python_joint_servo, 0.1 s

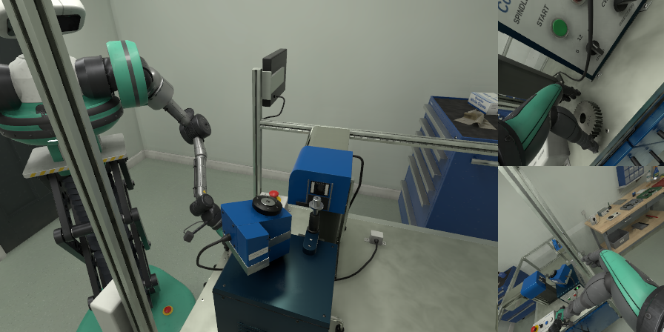R joints 61 44 -28 118 -97 69 -100, 439 -36 1372, -11 88 -47, 99 8 -7, 96, tips 15 -12 123, 21 106 124, 4 106 125, -13 107 122, -28 104 102. L joints -16 39 -16 97 -15 -59 66, 349 410 763, -6 26 -96, -86 -51 -8, 96, tips 15 12 123, 21 -106 124, 4 -106 125, -13 -107 122, -28 -104 102. Torso joints 390. Camera 963 162 1491, -79 37 -50, 43 90 -2
right.servo_j([1.067, 0.777, -0.491, 2.065, -1.701, 1.203, -1.745])
right.gripper.move(0.096)
right.move_thumb(0.015, -0.012, 0.123)
right.move_index(0.021, 0.106, 0.124)
right.move_middle(0.004, 0.106, 0.125)
right.move_ring(-0.013, 0.107, 0.122)
right.move_little(-0.028, 0.104, 0.102)
left.servo_j([-0.274, 0.682, -0.285, 1.696, -0.264, -1.031, 1.152])
left.gripper.move(0.096)
left.move_thumb(0.015, 0.012, 0.123)
left.move_index(0.021, -0.106, 0.124)
left.move_middle(0.004, -0.106, 0.125)
left.move_ring(-0.013, -0.107, 0.122)
left.move_little(-0.028, -0.104, 0.102)
torso.move(0.390)

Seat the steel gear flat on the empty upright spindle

left.servo_j([-0.276, 0.683, -0.285, 1.697, -0.265, -1.030, 1.153])
left.move_thumb(0.016, 0.006, 0.125)
left.move_middle(0.004, -0.098, 0.125)
